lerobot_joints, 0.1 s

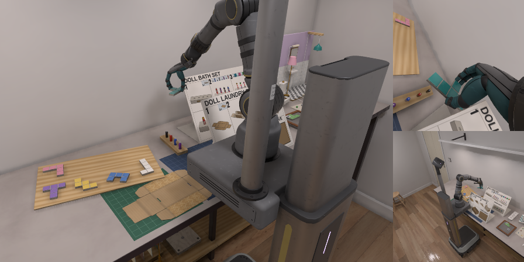R joints -16 13 -28 112 50 34 -71, 509 -8 253, 0 0 -100, 92 40 0, 42, tips 13 11 104, 18 65 105, 3 66 105. Torso joints 595. Base. Camera -416 618 636, 69 -55 -46, -62 -78 1
{"j1.pos": -16.2, "j2.pos": 12.8, "j3.pos": -28.5, "j4.pos": 112.4, "j5.pos": 50.5, "j6.pos": 34.0, "j7.pos": -71.3, "grip.pos": 52, "thumb_x.pos": 12.6, "thumb_y.pos": 10.6, "thumb_z.pos": 104.4, "index_x.pos": 17.7, "index_y.pos": 65.3, "index_z.pos": 105.2, "middle_x.pos": 3.2, "middle_y.pos": 65.6, "middle_z.pos": 105.3, "t1.pos": 594.7, "forward.pos": 0.0, "left.pos": 0.0, "turn_left.pos": 0.0}

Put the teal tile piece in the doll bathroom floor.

{"j1.pos": -14.3, "j2.pos": 12.4, "j3.pos": -36.7, "j4.pos": 110.7, "j5.pos": 49.4, "j6.pos": 37.0, "j7.pos": -69.2, "grip.pos": 34, "thumb_x.pos": 12.9, "thumb_y.pos": 23.7, "thumb_z.pos": 102.7, "index_x.pos": 17.5, "index_y.pos": 58.3, "index_z.pos": 104.4, "middle_x.pos": 3.4, "middle_y.pos": 60.7, "middle_z.pos": 104.4, "t1.pos": 594.8, "forward.pos": 0.0, "left.pos": 0.2, "turn_left.pos": 0.0}
